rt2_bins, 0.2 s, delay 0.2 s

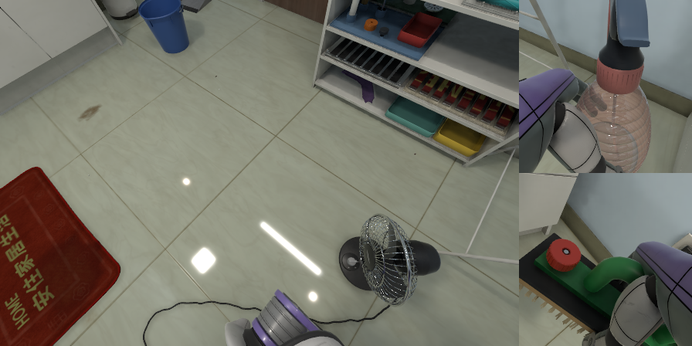R 142 -489 333, 1 0 -100, 47 -88 0, 46, tips 17 10 124, 19 71 125, 4 71 124, -12 70 122. L 364 420 326, 46 -38 -80, -59 -81 5, 81, tips 15 -1 124, 21 -96 125, 4 -97 125, -12 -90 122. Base. Camera -260 134 1013, -35 26 -90, 69 72 -6

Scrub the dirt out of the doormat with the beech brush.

0 128 128 128 128 128 128 173 128 128 128 128 128 128 128 128 128 128 128 128 121 130 119 128 128 152 81 128 128 128 128 128 128 128 128 128 127 129 128 128 128 128
